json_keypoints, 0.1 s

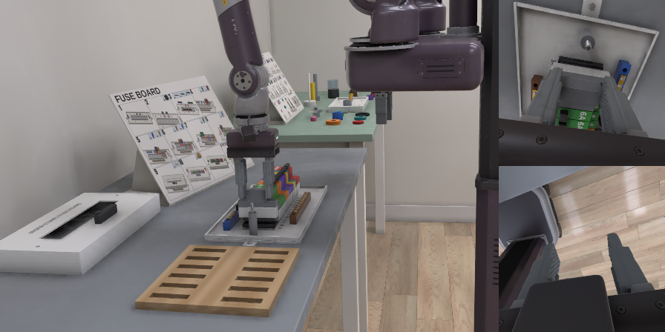R 186 -425 132, 0 0 -100, 0 -100 0, 58. L 312 202 86, 0 0 -100, 99 15 0, 44. Base. Camera -186 1347 427, 40 -89 -22, -92 -39 -6
{"right": {"points": [185.7, -425.8, 251.6, 185.8, -386.4, 131.7, 185.6, -464.0, 131.4]}, "left": {"points": [311.5, 202.2, 205.8, 343.2, 207.0, 85.8, 279.9, 197.6, 85.7]}, "base": [0.0, 0.0, 0.000]}

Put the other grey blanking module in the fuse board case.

{"right": {"points": [185.7, -425.6, 251.6, 185.9, -386.3, 131.8, 185.7, -463.9, 131.4]}, "left": {"points": [311.6, 199.3, 203.7, 338.5, 203.3, 83.7, 284.8, 195.3, 83.7]}, "base": [0.0, 0.1, 0.000]}
